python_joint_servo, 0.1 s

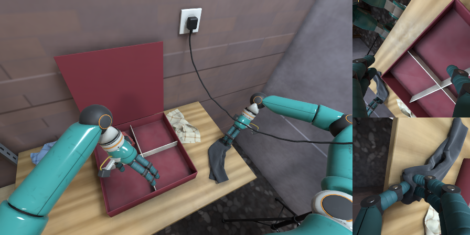R joints 90 94 -68 95 132 -72 -89, 484 -307 766, -12 56 -82, -17 80 58, 5, tips 0 -11 145, 12 11 146, -12 11 146. L joints 120 67 -65 92 122 -101 -85, 486 144 906, -31 -22 -93, 76 54 -38, 120, tips 0 70 145, 12 -68 146, -12 -68 146. Torso joints 304. Base. Camera 252 190 1447, 53 -39 -75, -51 -85 8
right.servo_j([1.567, 1.648, -1.184, 1.665, 2.310, -1.252, -1.553])
right.gripper.move(0.005)
right.move_thumb(0.000, -0.011, 0.145)
right.move_index(0.012, 0.011, 0.146)
right.move_middle(-0.012, 0.011, 0.146)
left.servo_j([2.088, 1.161, -1.138, 1.612, 2.121, -1.764, -1.492])
left.gripper.move(0.120)
left.move_thumb(0.000, 0.070, 0.145)
left.move_index(0.012, -0.068, 0.146)
left.move_middle(-0.012, -0.068, 0.146)
torso.move(0.304)
base.move(0.000, 0.000, 0.000)

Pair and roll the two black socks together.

right.servo_j([1.618, 1.651, -1.188, 1.736, 2.164, -1.253, -1.422])
right.gripper.move(0.019)
right.move_thumb(0.000, -0.020, 0.146)
right.move_index(0.012, 0.019, 0.147)
right.move_middle(-0.012, 0.018, 0.147)
left.move_thumb(0.000, 0.069, 0.145)
left.move_index(0.012, -0.067, 0.147)
left.move_middle(-0.012, -0.067, 0.147)
